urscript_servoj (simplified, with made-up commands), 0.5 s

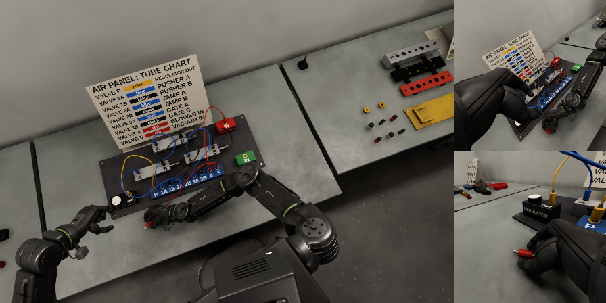R joints 55 4 -109 72 -13 -24 144, 453 189 11, -12 70 -70, 98 20 3, 14, tips 15 21 104, 13 59 106, 5 37 62, -8 34 55, -18 33 50. L joints 74 76 -57 117 112 -67 13, 430 217 380, -24 -34 -91, -82 58 0, 13, tips 13 -21 104, 13 -58 105, 5 -36 63, -8 -34 55, -18 -33 51. Torso joints 848. Base. Camera 157 -1 1220, 29 -19 -94, -56 -83 -1
right: servoj([0.9565, 0.0777, -1.8984, 1.2557, -0.2198, -0.4200, 2.5049])
right: rq_move(210)
right: set_thumb([0.015, 0.021, 0.104])
right: set_index([0.013, 0.059, 0.106])
right: set_middle([0.005, 0.037, 0.062])
right: set_ring([-0.008, 0.034, 0.055])
right: set_little([-0.018, 0.033, 0.050])
left: servoj([1.2994, 1.3243, -0.9997, 2.0480, 1.9523, -1.1700, 0.2334])
left: rq_move(212)
left: set_thumb([0.013, -0.021, 0.104])
left: set_index([0.013, -0.058, 0.105])
left: set_middle([0.005, -0.036, 0.063])
left: set_ring([-0.008, -0.034, 0.055])
left: set_little([-0.018, -0.033, 0.051])
set_torso([0.848])
set_base([0.000, 0.000, 0.0000])

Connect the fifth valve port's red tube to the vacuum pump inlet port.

right: servoj([0.9481, 0.0729, -1.8894, 1.2471, -0.1892, -0.4218, 2.4594])
right: rq_move(233)
right: set_thumb([0.013, 0.025, 0.104])
right: set_index([0.013, 0.052, 0.105])
right: set_middle([0.005, 0.037, 0.063])
right: set_little([-0.018, 0.033, 0.049])
left: servoj([1.2985, 1.3237, -0.9999, 2.0436, 1.9538, -1.1707, 0.2298])
left: rq_move(211)
left: set_index([0.012, -0.058, 0.105])
left: set_middle([0.005, -0.036, 0.062])
left: set_little([-0.017, -0.032, 0.050])
set_base([0.000, 0.000, 0.0004])
